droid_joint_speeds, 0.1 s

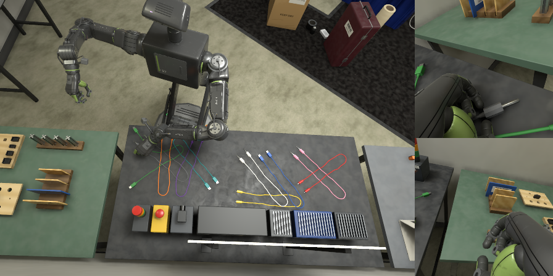R joints -47 74 67 129 91 -69 37, 361 -348 230, 4 38 -93, 100 -7 1, 4, tips 17 33 106, 18 61 108, 6 44 74, -10 40 66, -21 39 59. L joints 76 21 -108 100 35 -40 92, 448 -78 -4, -14 -36 -92, -93 37 0, 10, tips 18 -29 106, 18 -65 108, 6 -44 74, -10 -40 66, -21 -39 59. Torso joints 412. Base. Camera 812 357 1258, -39 -7 -92, -30 95 6

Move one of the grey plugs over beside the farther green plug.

[0.00, 0.00, 0.00, 0.00, 0.00, 0.00, 0.00, 0.96, 0.000, 0.000, 0.000, 0.000, 0.000, 0.000, 0.000, 0.000, 0.000, 0.000, 0.000, 0.000, 0.000, 0.000, 0.000, 0.00, 0.00, 0.00, 0.00, 0.00, 0.00, 0.00, 0.91, 0.003, -0.025, 0.000, 0.006, 0.024, 0.000, 0.000, 0.000, 0.000, 0.000, 0.000, 0.000, 0.000, 0.000, 0.000, 0.000, 0.000, 0.000, 0.00]
